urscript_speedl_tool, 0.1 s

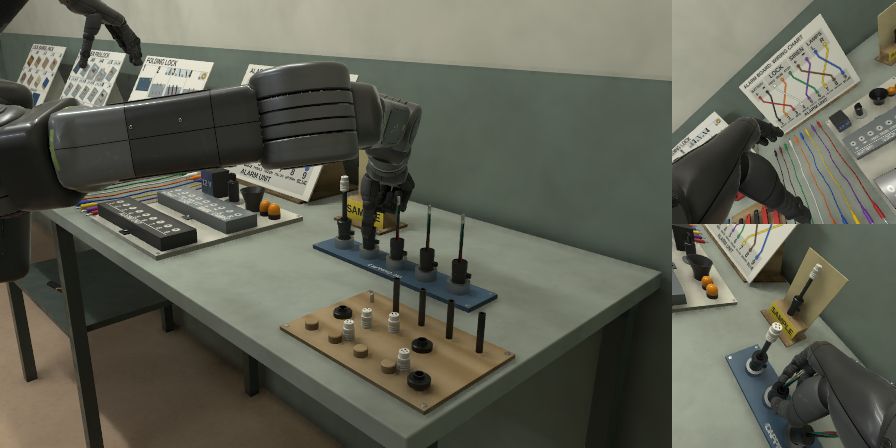R 55 336 974, -19 98 2, 27 3 96, 10, tips 14 29 124, 16 63 125, 6 45 63, -10 43 56, -22 42 51. L -467 93 1321, 0 100 0, -74 0 -68, 96, tips 15 12 123, 21 -106 124, 4 -106 125, -13 -107 122, -28 -104 102. Base. Camera 1197, 0 32 95, 100 0 0

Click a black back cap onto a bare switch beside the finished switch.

speedl(in_tool([0.000, 0.000, 0.000, 0.00, 0.00, 0.00]), a=5) # right
rq_move(255) # right
set_thumb([0.000, 0.000, 0.000]) # right
set_index([0.000, 0.000, 0.000]) # right
set_middle([0.000, 0.000, 0.000]) # right
set_ring([0.000, 0.000, 0.000]) # right
set_little([0.000, 0.000, 0.000]) # right
speedl(in_tool([0.000, 0.000, 0.000, 0.00, 0.00, 0.00]), a=5) # left
rq_move(0) # left
set_thumb([0.000, 0.000, 0.000]) # left
set_index([0.000, 0.000, 0.000]) # left
set_middle([0.000, 0.000, 0.000]) # left
set_ring([0.000, 0.000, 0.000]) # left
set_little([0.000, 0.000, 0.000]) # left
set_base([0.000, 0.000, 0.00])
